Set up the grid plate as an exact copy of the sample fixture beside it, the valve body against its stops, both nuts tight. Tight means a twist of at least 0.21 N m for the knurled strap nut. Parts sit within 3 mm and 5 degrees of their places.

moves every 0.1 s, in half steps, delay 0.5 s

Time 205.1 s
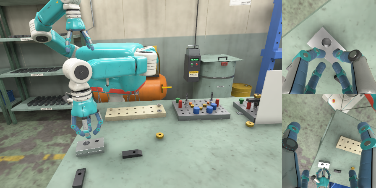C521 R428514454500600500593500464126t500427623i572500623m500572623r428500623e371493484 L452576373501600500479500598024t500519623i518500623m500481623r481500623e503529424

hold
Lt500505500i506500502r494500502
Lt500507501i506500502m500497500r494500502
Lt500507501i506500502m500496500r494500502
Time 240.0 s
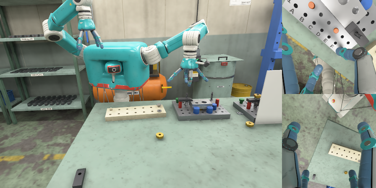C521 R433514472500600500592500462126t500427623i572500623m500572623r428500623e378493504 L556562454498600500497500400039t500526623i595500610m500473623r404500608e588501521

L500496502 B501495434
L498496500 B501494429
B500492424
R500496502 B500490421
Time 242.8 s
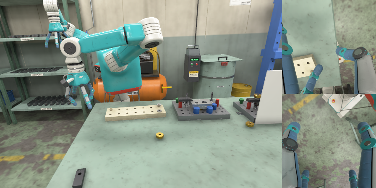C521 R377514516500600500527500404126t500427623i572500623m500572623r428500623e367493580 L438562408499600501420500440039t500526623i595500610m500473623r404500608e509501424

L520510416498520500500
L522512410500522500500
L524510408500522500500
R504496500 L524510404498522500500e476518474
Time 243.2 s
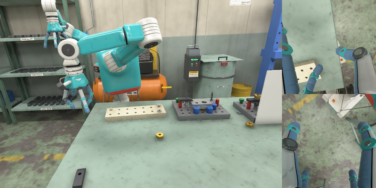C521 R376514516500600500528500404126t500427623i572500623m500572623r428500623e366493580 L439563399499600501416500446039t500526623i595500610m500473623r404500608e508501423

R504496498 L524508402498522498500e472520472
L522508404498522498500e464518472
L520508408498522500500
L520508414498522500500
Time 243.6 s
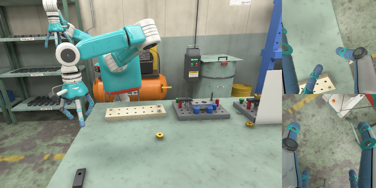C521 R377514516500600500527500404126t500427623i572500623m500572623r428500623e367493580 L445566378499600502408500462039t500526623i595500610m500473623r404500608e504502419

L520512422498520500500
L518524438498514500500
L512532456
L508538470498502500500
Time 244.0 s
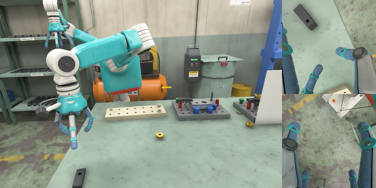C521 R377514516500600500527500404126t500427623i572500623m500572623r428500623e367493580 L449569357500600501402500478039t500526623i595500610m500473623r404500608e497507413

L506542476
L504534482
L504524490
L502512496
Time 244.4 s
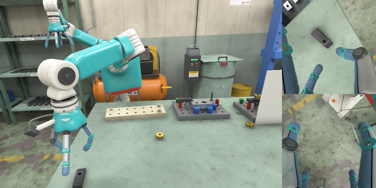C521 R377514516500600500527500404126t500427623i572500623m500572623r428500623e367493580 L452575345500600501401500486039t500526623i595500610m500473623r404500608e488511408

hold
hold
hold
L502504500
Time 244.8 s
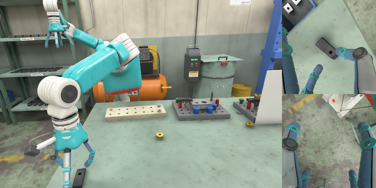C521 R377514516500600500527500404126t500427623i572500623m500572623r428500623e367493580 L453582342500600500401500486039t500526623i595500610m500473623r404500608e484514406

L504514502
L504522500
L502522500
L502518500
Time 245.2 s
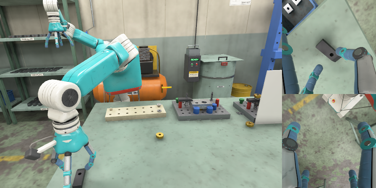C521 R377514516500600500527500404126t500427623i572500623m500572623r428500623e367493580 L453583341500600500401500486039t500526623i595500610m500473623r404500608e483514405

L500514500
L500512500
L502510502
L502504502
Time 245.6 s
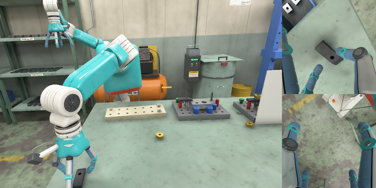C521 R377514516500600500527500404126t500427623i572500623m500572623r428500623e367493580 L453588341500600500401500486039t500526623i595500610m500473623r404500608e483515405

hold
hold
Lt500496500m500505500
hold
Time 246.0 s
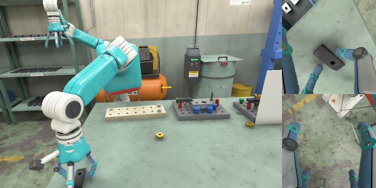C521 R377514516500600500527500404126t500427623i572500623m500572623r428500623e367493580 L453591341500600500401500486039t500526623i595500610m500473623r404500608e482516405

Lt500496500m500505500
Lt500496500m500505500
Lt500496500m500505500
Lt500496500m500505500
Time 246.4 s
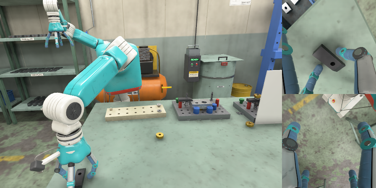C521 R377514516500600500527500404126t500427623i572500623m500572623r428500623e367493580 L453591341500600500401500486038t500526623i595500610m500474623r404500608e482516405

Lt500496501m500505500
Lt500496500m500505500
Lt500501500m500505500
Lt500491495i500500499m500513493r502500502
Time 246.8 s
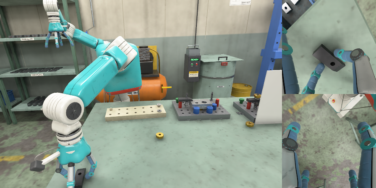C521 R377514516500600500527500404126t500427623i572500623m500572623r428500623e367493580 L453591341500600500401500486025t500519623i595500610m500481623r404500608e482516405

Lt500482490i498500502m500525484r504500503
Lt500475484i496500504m500532475r505500504
Lt500476485i495500504m500530477r505500504
Lt500476485i495500504m500531477r505500504
Li495500504r505500504
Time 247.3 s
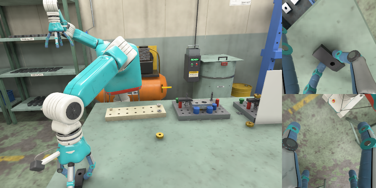C521 R377514516500600500527500404126t500427623i572500623m500572623r428500623e367493580 L453591341500600500401500486021t500519624i595500610m500484624r404500608e482516405

Lr506500504
Li497500502r506500504
Lr506500504
Lr506500503
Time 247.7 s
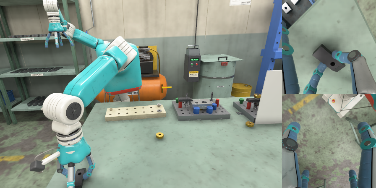C521 R377514516500600500527500404126t500427623i572500623m500572623r428500623e367493580 L453591341500600500401500486017t500516622i590500614m500485623r409500612e482516405

Li499500501r506500503
Li498500501r505500503
Li499500501r505500502
hold
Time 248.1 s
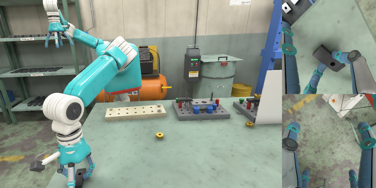C521 R377514516500600500527500404126t500427623i572500623m500572623r428500623e367493580 L453591341500600500401500486017t500516622i585500617m500485623r415500617e482516405

hold
L502488502
L502480502
L502474502
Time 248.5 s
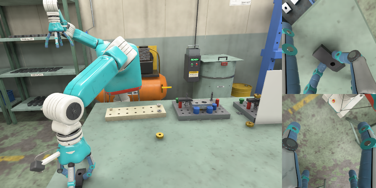C521 R377514516500600500527500404126t500427623i572500623m500572623r428500623e367493580 L453591341500600500401500486017t500516622i582500619m500485623r422500621e482516405

L500470504500498498500
L500462508500494498500
L500452512500490500500
L500440520500488502500
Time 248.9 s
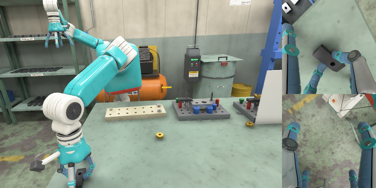C521 R377514516500600500527500404126t500427623i572500623m500572623r428500623e367493580 L453590342500600500401500486017t500516622i583500619m500485623r425500622e482515405

L498436532500484500500
L494440552500478500500
L490450568500474500500e552478528
L486458576500472500500
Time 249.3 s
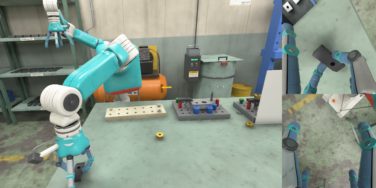C521 R377514516500600500527500404126t500427623i572500623m500572623r428500623e367493580 L453584343501600500401501483017t500516622i583500619m500485623r425500622e485513406

L482462580500472500500
L482464582502474500500
L484466580502476500500
L486470570500478500500
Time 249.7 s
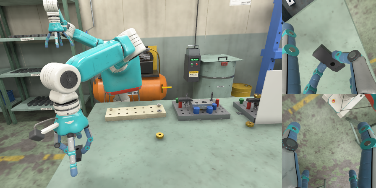C521 R377514516500600500527500404126t500427623i572500623m500572623r428500623e367493580 L452572351500600500405500470017t500516622i583500619m500485623r425500622e494507411

L488474556500482500500
L492482540502486500500
L496488526502490502500
L498492512
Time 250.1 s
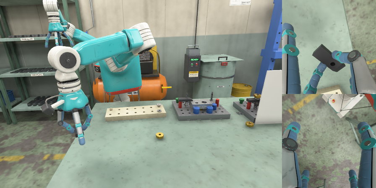C521 R377514516500600500527500404126t500427623i572500623m500572623r428500623e367493580 L448564371501600500414500450017t500516622i583500619m500485623r425500622e503503418

hold
hold
hold
hold
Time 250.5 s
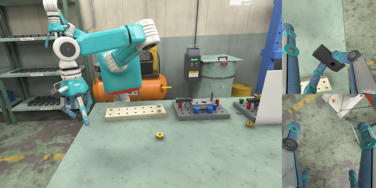C521 R377514516500600500527500404126t500427623i572500623m500572623r428500623e367493580 L446560380501600500420500440017t500516622i583500619m500485623r425500622e506501421

B499499500
B493499500
B485499500
B484500496
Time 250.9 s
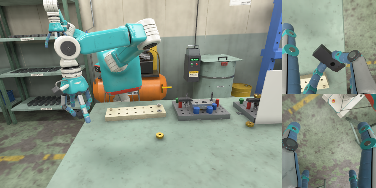C521 R377514516500600500527500404126t500427623i572500623m500572623r428500623e367493580 L445560380500600500420500440017t500516622i583500619m500485623r425500622e506501421

hold
hold
hold
hold
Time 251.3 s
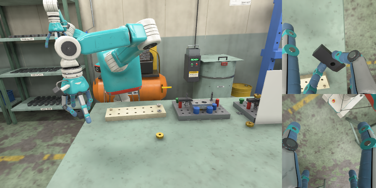C521 R380514516501600500528500404126t500427623i572500623m500572623r428500623e370493580 L450560381500600500421500439017t500516622i583500619m500485623r425500622e510501422

hold
hold
R496500500
hold
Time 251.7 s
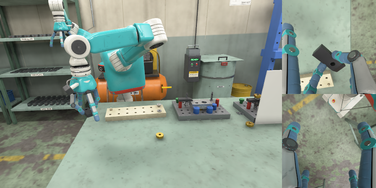C521 R381515518501600500527500404126t500427623i572500623m500572623r428500623e372493582 L449560382500600500420500440017t500516622i583500619m500485623r425500622e511501422

hold
hold
R500498500 B500500505
B500500514
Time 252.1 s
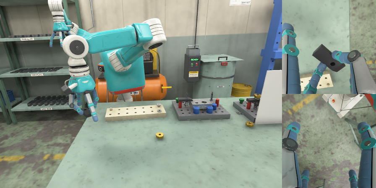C521 R382514518500600500527500404126t500427623i572500623m500572623r428500623e372493582 L450560382500600500420500440017t500516622i583500619m500485623r425500622e511501422

B500500526
L506496500 B500501536
L506498500 B500502544
R500498498 B500503553
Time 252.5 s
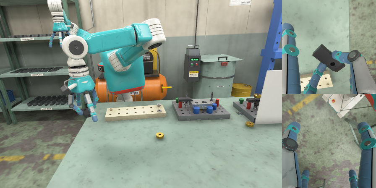C521 R382514518500600500527500404126t500427623i572500623m500572623r428500623e372493582 L450560382500600500420500440017t500516622i583500619m500485623r425500622e511501422

B500503560
B501505564
L502496502 B501507570
B501509573
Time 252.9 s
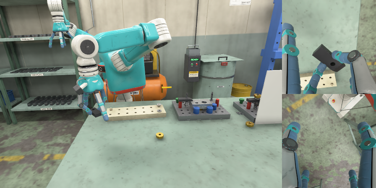C521 R385514513500600500534500406126t500427623i572500623m500572623r428500623e369493574 L463560382500600500425500434017t500516622i583500619m500485623r425500622e522501428

L502496500 B500511578
R504496502 B501513576
B502516578
B503517581
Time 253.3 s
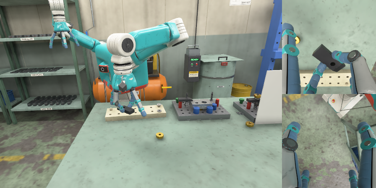C521 R392514500500600500551500414126t500427623i572500623m500572623r428500623e366493557 L493560386500600500438500422017t500516622i583500619m500485623r425500622e544501443

B503520571
B502522564
B502524561
B502526556
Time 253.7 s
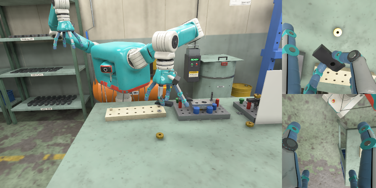C521 R407514485500600500572500431126t500427623i572500623m500572623r428500623e366493535 L535560402500600500461500408017t500516622i583500619m500485623r425500622e566501468

B501527549
L498496500 B500529539
B499530535
L500496500 B499532529
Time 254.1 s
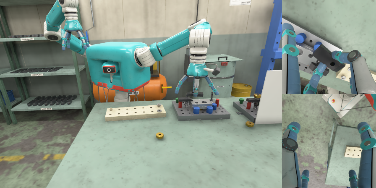C521 R420514476500600500584500446126t500427623i572500623m500572623r428500623e371493514 L561560420500600500480500402017t500516622i583500619m500485623r425500622e580501493

B499533520
R498498500 B498534510
L500496500
L500494502
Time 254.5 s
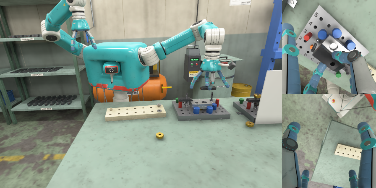C521 R431514469500600500592500461126t500427623i572500623m500572623r428500623e375493502 L580560437500600500496500400017t500516622i583500619m500485623r425500622e586501510

hold
hold
hold
hold
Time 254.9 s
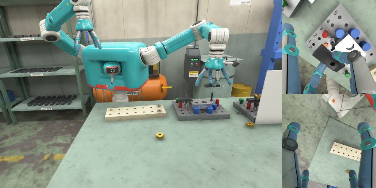C521 R433515468500600500593500464126t500427623i572500623m500572623r428500623e376493498 L583560441500600500500500400017t500516622i583500619m500485623r425500622e587501514

L504504496 B500500500
L508514492498498502500
L506518484
R506496504 L516514498496498502500
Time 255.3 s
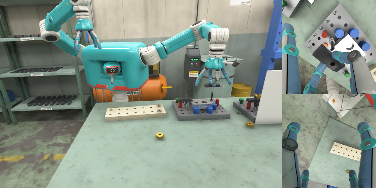C521 R433515468500600500593500464126t500427623i572500623m500572623r428500623e376493498 L583560441500600500500500400017t500516622i583500619m500485623r425500622e587501514

L514510506
R502498502 L502510500
L496506494
R500498500
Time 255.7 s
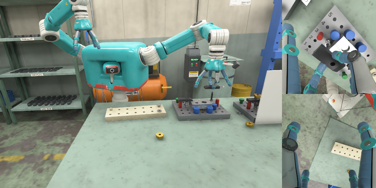C521 R432515466500600501593500463126t500427623i572500623m500572623r428500623e376493498 L582563437499600500500500400017t500516622i583500619m500485623r425500622e586502511

R500496504 L500494502
hold
R498498500 L498496498
hold
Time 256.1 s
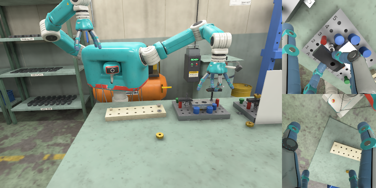C521 R433515467500600500593500464126t500427623i572500623m500572623r428500623e376493498 L585566438499600498501498400017t500516622i583500619m500485623r425500622e587502512

L500496500
L500498498
L500502498
L500504500
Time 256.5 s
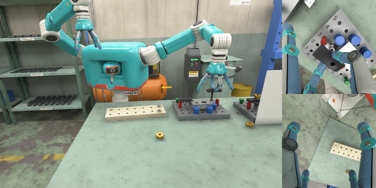C521 R433515468500600500593500464126t500427623i572500623m500572623r428500623e376493498 L585566439499600498501498400017t500516622i583500619m500485623r425500622e587502512

L500502502
R500496502 L500504504
L500504502
hold
